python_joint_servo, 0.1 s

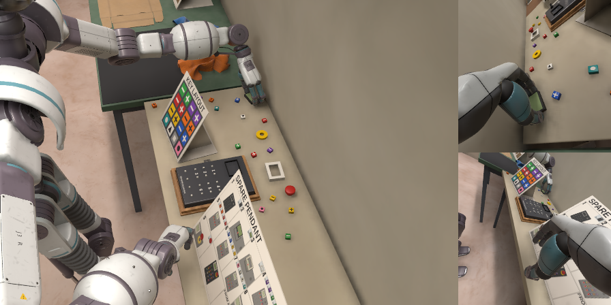R joints 31 90 -74 134 49 -16 3, 310 -293 877, 4 5 -100, 58 81 6, 70, tips 21 13 153, 30 103 155, 6 104 155. L joints 41 35 -20 58 77 -74 -88, 737 414 802, 15 2 -99, -25 97 -2, 55, tips 21 -19 153, 30 -95 155, 6 -94 154. Torso joints 568. Base. Camera 275 -1005 2094, 17 65 -74, 97 -24 1
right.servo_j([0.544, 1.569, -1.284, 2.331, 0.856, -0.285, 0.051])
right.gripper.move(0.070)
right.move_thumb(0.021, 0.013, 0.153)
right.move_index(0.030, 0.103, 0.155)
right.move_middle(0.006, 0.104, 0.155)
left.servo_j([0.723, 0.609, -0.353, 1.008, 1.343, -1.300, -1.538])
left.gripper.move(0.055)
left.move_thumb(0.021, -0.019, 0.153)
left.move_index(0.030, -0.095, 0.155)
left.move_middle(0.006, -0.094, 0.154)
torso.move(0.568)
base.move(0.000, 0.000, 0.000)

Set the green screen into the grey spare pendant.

left.servo_j([0.723, 0.611, -0.352, 1.014, 1.343, -1.303, -1.533])
left.gripper.move(0.040)
left.move_thumb(0.022, -0.031, 0.152)
left.move_index(0.030, -0.086, 0.154)
left.move_middle(0.006, -0.090, 0.154)
